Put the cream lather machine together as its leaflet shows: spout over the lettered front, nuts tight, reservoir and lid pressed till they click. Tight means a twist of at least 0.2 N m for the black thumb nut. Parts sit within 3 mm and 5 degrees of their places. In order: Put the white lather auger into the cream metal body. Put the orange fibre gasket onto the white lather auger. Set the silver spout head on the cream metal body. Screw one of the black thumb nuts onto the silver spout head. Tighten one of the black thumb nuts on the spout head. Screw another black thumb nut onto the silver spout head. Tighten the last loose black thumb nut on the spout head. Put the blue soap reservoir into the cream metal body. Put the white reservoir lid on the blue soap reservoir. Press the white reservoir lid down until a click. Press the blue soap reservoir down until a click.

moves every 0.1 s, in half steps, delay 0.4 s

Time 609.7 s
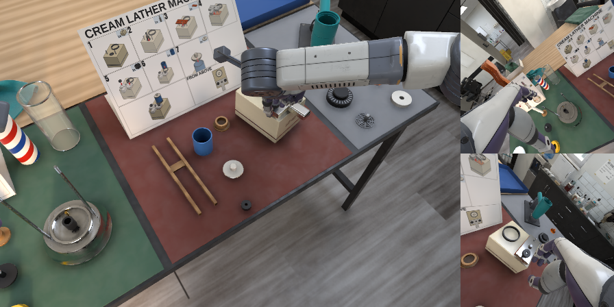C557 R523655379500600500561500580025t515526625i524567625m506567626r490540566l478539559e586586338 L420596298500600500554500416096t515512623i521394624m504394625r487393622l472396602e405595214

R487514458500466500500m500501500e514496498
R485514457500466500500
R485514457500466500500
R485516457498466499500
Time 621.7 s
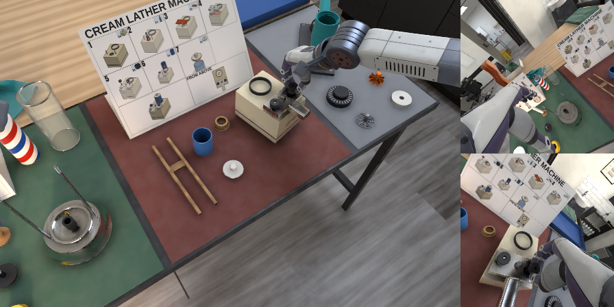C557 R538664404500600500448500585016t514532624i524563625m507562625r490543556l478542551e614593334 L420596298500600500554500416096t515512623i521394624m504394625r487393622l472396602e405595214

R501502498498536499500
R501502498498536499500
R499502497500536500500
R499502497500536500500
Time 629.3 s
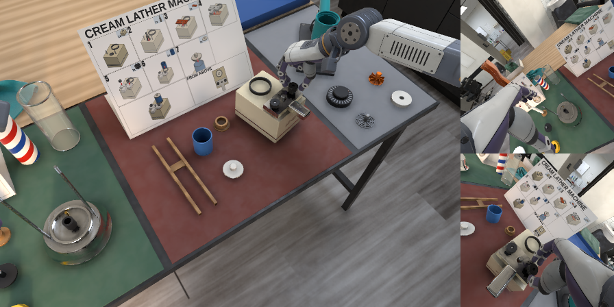C557 R538662404500600500412500548026t515526625i524567626m507568625r490540566l478539560e614600334 L420596298500600500554500416096t515512623i521394624m504394625r487393622l472396602e405595214

R500502500500462500500
R500506500500462500500
R499506502500464500500
R501506503500466500500
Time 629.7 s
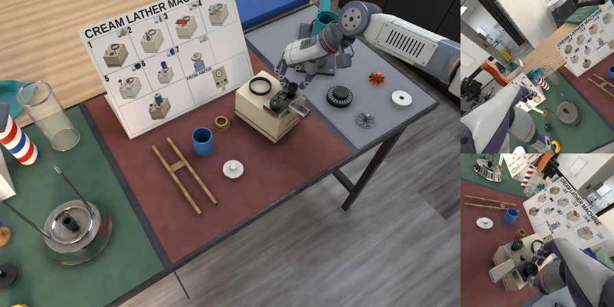C557 R538662404500600500402500522026t515526625i524567626m507568625r490540566l478539560e609604336 L420597298500600500554500416096t515512623i521394624m504394625r487393622l472396602e405595214

R501506503500468500500
R500508500501474498500
R500504500501486498500
hold
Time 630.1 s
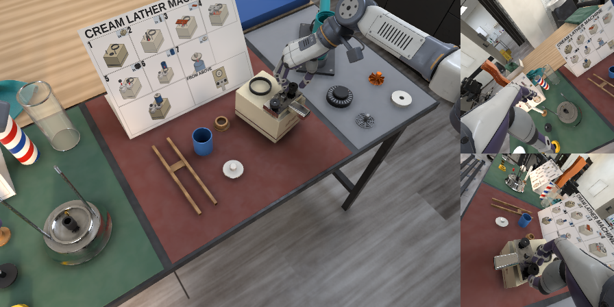C557 R538663404500600500400500497026t515526625i524567626m507568625r490540566l478539560e601607338 L420596298500600500554500416096t515512623i521394624m504394625r487393622l472396602e405595214

hold
R500500500
Rt500506500i500493500m500495501
hold
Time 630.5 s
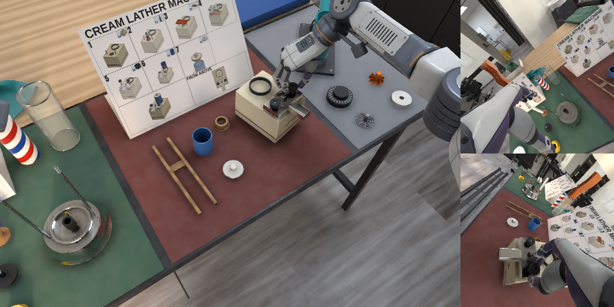C557 R538664404500600500403500475026t515526625i524567626m507568625r490540566l478539560e592609340 L420597298500600500554500416096t515512623i521394624m504394625r487393622l472396602e405595214

Rt500506500i500493499m500495500
Rt500501500i499498499m500493499
Rt500503499i499495499m500498499
Rt501509497i499492498m499496498r500500499l501500499
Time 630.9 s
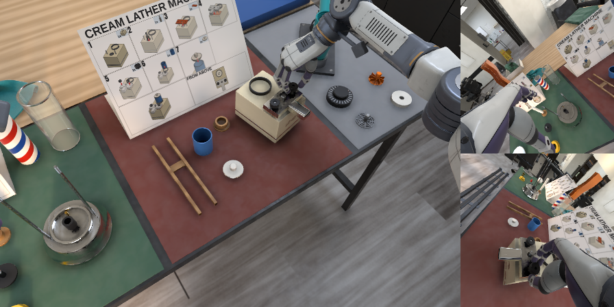C557 R538664404500600500403500475024t515527625i524566626m507567625r490540566l478539560e592609340 L420596298500600500554500416096t515512623i521394624m504394625r487393622l472396602e405595214

Rt502515495i498490497m499494497r500500497l501500497
Rt501513496i498491497
Rr500500497l501500497
Rm500495498r500500497l501500497
R500500500500510500500
R500500500500522500500r500500497l500500498e537490498
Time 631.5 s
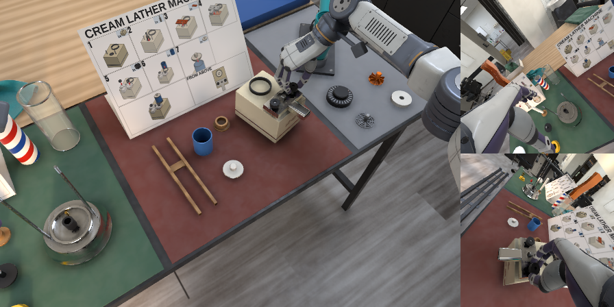C557 R538664404500600500403500475017t515531624i525562626m506562625r490540565l479539559e592609340 L420597298500600500554500416096t515512623i521394624m504394625r487393622l472396602e405595214

R502498501500530500500t502512497l500500498
R502498501500534500500t503513497r500501497l500500498
R500500500500536500500t503515496i498490497m500494498l500501498
R500500500499538502500t503516495i498489497m500493497r500501498
